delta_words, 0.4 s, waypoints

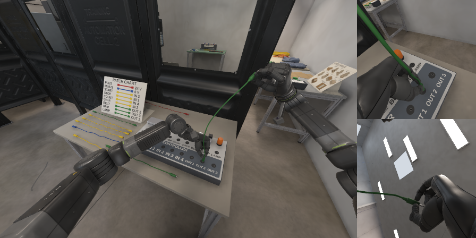R 258 126 422, -88 -22 43, -14 -74 -66, 2, tips 17 34 107, 19 56 108, 7 45 62, -10 43 56, -22 42 51. L 119 483 347, 18 93 -32, -87 -1 -50, 0, tips 15 -38 124, 17 -56 125, 7 -44 66, -10 -41 60, -22 -41 54. Base. Head 0 34. Camera 1382, 0 61 79, 100 0 0

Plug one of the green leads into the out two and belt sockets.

R right 0 close 1t500507496i501493496m500500500r500500500l500500500 L down 3 tipaway 0t501490497i501510497m500499498r500499498l501500498 B500500500 E500500
